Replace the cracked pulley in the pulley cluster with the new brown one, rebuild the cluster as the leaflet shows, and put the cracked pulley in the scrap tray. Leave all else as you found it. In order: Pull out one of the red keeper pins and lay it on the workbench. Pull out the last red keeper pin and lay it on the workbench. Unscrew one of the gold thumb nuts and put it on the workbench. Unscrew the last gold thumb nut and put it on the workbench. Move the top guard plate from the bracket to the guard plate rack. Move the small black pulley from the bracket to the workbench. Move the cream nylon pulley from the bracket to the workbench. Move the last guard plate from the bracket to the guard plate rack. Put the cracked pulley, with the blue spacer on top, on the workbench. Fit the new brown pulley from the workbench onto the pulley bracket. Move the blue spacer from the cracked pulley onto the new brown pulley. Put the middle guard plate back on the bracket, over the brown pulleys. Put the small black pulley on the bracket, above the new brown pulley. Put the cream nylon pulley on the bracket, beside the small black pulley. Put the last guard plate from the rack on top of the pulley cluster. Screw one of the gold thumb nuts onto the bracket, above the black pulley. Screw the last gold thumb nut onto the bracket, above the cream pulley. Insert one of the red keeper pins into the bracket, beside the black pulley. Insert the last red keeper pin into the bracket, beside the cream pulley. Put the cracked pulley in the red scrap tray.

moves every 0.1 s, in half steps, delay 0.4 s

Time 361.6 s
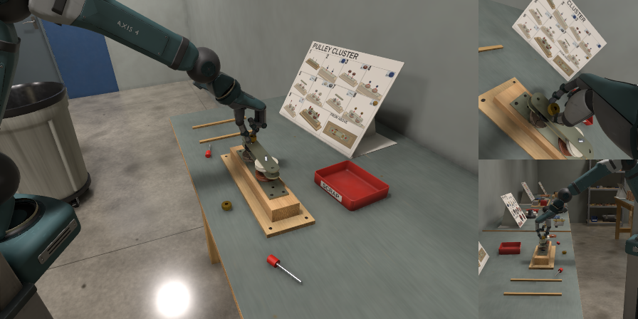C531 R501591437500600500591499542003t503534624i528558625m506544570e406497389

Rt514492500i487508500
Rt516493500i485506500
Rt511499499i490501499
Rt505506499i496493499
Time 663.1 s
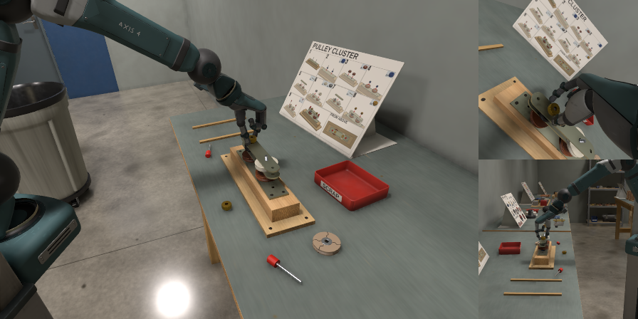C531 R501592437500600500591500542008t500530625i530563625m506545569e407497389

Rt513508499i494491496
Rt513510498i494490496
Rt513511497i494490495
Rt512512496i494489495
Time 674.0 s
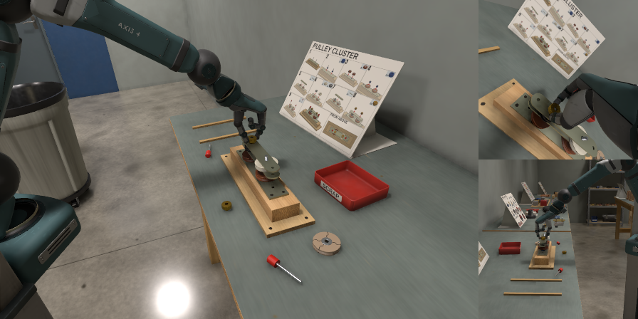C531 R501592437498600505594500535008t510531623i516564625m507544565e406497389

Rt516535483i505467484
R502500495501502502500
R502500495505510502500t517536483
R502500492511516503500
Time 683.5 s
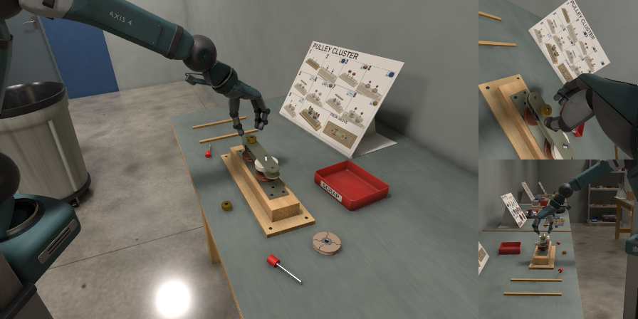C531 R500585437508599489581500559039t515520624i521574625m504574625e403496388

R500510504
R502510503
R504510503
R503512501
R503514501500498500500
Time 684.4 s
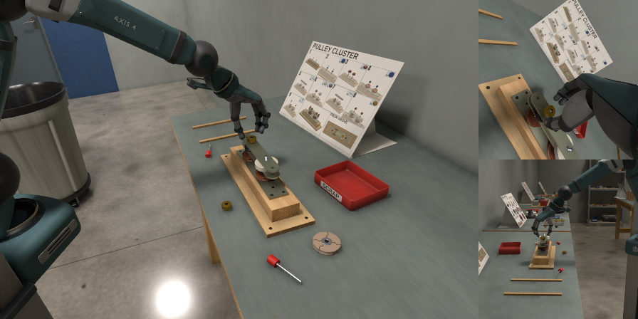C531 R501589438508599489581500559040t515519625i521574626m504574625e405496389

hold
R500502500
hold
hold
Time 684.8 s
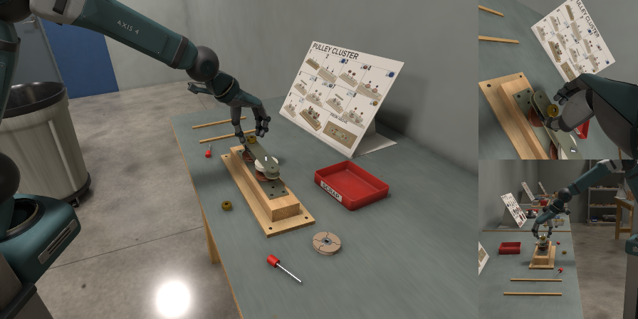C531 R501591438508599489580500559040t515519625i521574626m504574625e406497389

Rt500505500i500494500m500495500
R501500497
Rt500505500i500494500m500495500
Rt500505500i500494500m500495500
Rt500505500i500494500m500495500
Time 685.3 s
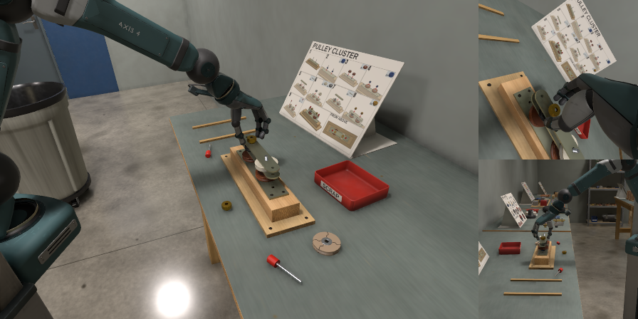C531 R501592438508599489580500559040t515519625i521574626m504574625e406497390

Rt500505500i500494500m500495500
Rt500505500i500493500m500495500
Rt500501500i500499499m500495500
Rm500495500
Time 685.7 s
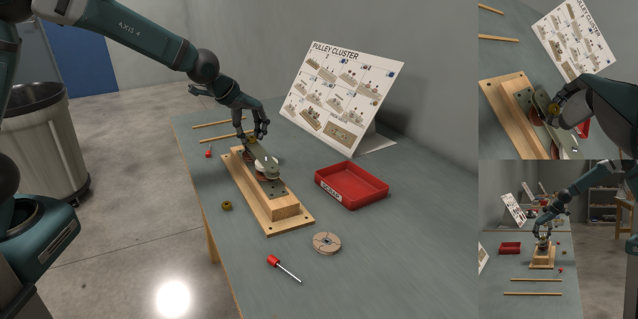C531 R501592438508599489580500559026t515525625i521566626m504567625e406497390

Rt501510498i500491498m500498499
R500500500500502500500t502522493i499482495m500495497
R500500500506508503500t503530489i499478493m501492496
R502500499510516506500i499479492
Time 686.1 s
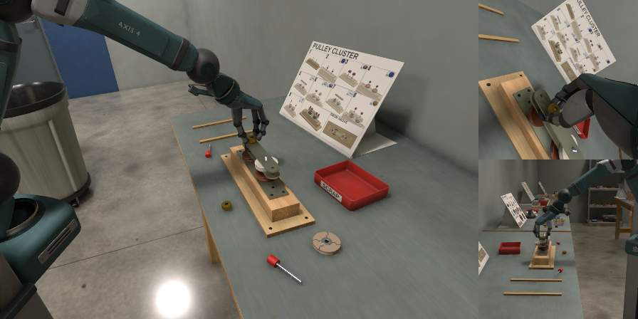C531 R501592438508599489580500559021t515527625i521564626m504562626e406497390

R501500497511520508500t503529488i498479491m501491496
R501500497513520507500t504530488
R501500497513520507500
R502500495513520507500t507531488i499478491m500490496
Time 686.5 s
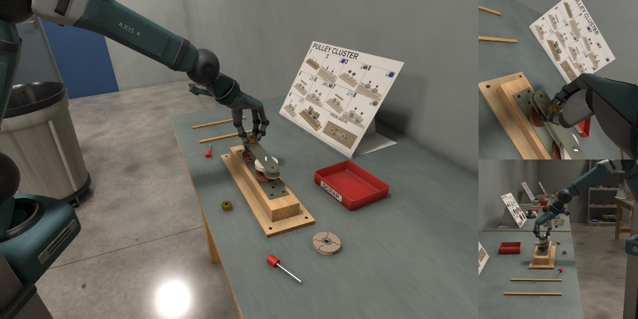C531 R501592438507599491583500556017t515529625i522561626m504562625e406497390

R502500495507514505500t509535485i500476490m500488495
R502500495t510538482i500474488m501487494
Rt512539482i501473488m501486494
hold
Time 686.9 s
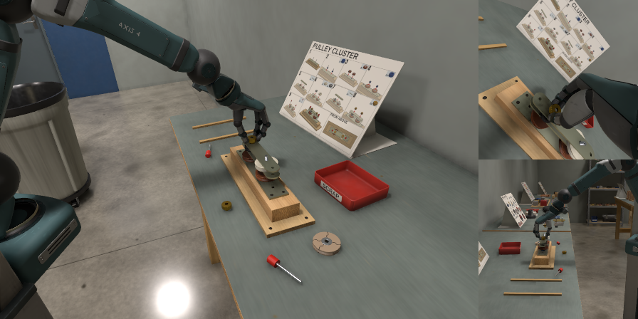C531 R501592438501600499590499544017t511530624i520561626m504562625e406497389

hold
hold
hold
R501500497
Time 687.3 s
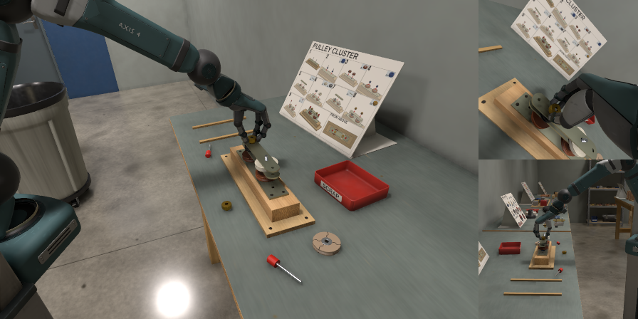C531 R501592438499600502592500540016t512530624i524559626m504562625e407497389

hold
Rt511538481
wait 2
R503500496505508502500
R503498496509514504500
hold
R501498497503504501500t512538482i495473487
R501498497
hold
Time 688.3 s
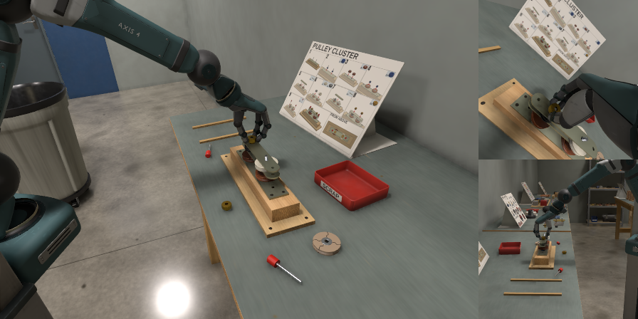C531 R501592437499600504593500537015t513530624i524560626m504562625e407497389

R501498497501502502500t513539481
R503498496504508503500
R502498495509514504500
Rt514539481i496473487
hold
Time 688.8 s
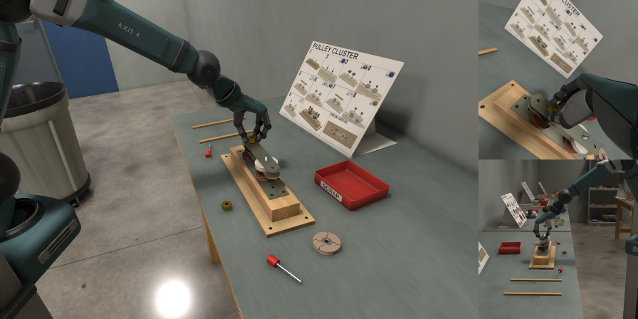C531 R501592438498600506594500535016t512530624i524559626m504562625e406497389

hold
R502498495505510502500t516539481
R504500491511516503500t508536482i498474487m501485493
R498500488t493516492m501487495
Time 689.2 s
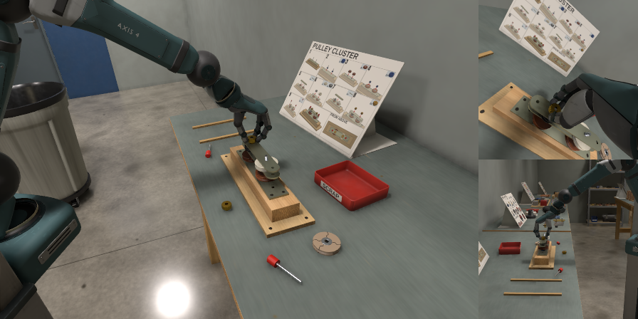C531 R501592437497599510596500529016t512530624i523560626m504562625e406497389

Rt491509496i499478489
R496498497500500500500
hold
Rt492511494i499477488m501489495
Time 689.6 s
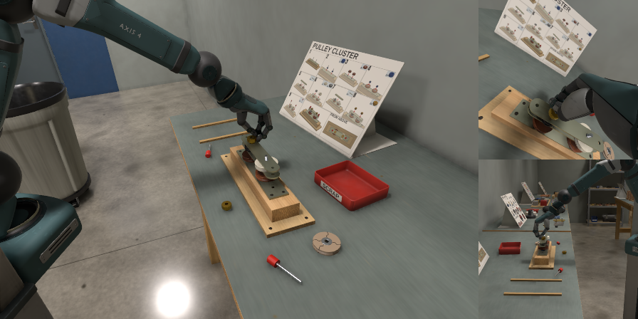C531 R503592439497599514597500524000t529557614i520554624m504557623e407497389

Ri499477489
hold
R493498495m501489496
R495498496t490506497i499482491m501491497
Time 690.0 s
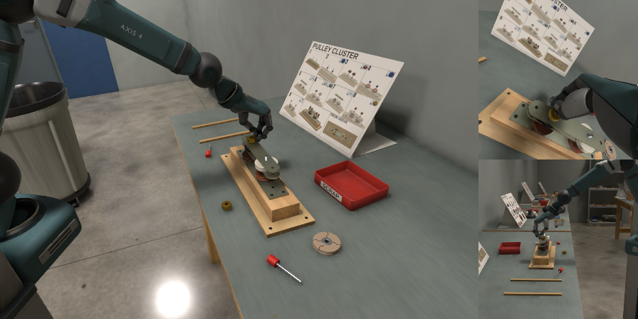C531 R503592439497599515597499523000t529557615i520552624m504556623e407498389

R496496497t489500501i499486494m500494498
R496496497498500501500t488495503i500490496m500496498
R496492497498498501500t488492504i501493497m500498499
R497486495496496500500t489491504i502494498
R498480497495492498500t488490505i500496499m500498500
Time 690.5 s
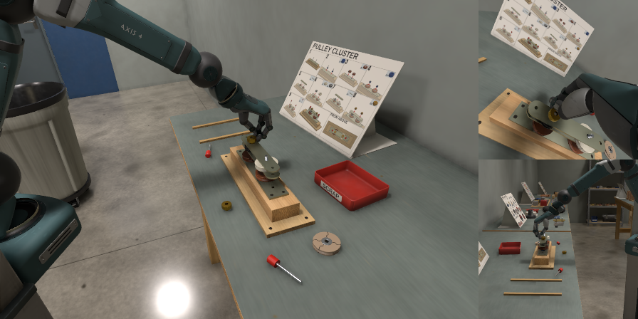C531 R503592439498599515597499523000t529556616i520551625m504555624e407498389

R496474497492488498500t487490505m500499500
R497472499489486497500i500498499
R494472497489484497500
R488476491489484497500t489494503
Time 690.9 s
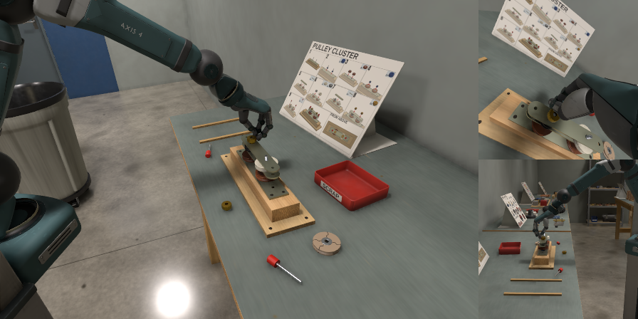C531 R503591439497599514597500524000t529552618i521551625m504555625e407498389

R488484491492488498500t489493504i501500501m500496501
hold
R500500500t489495503
Rt493498501
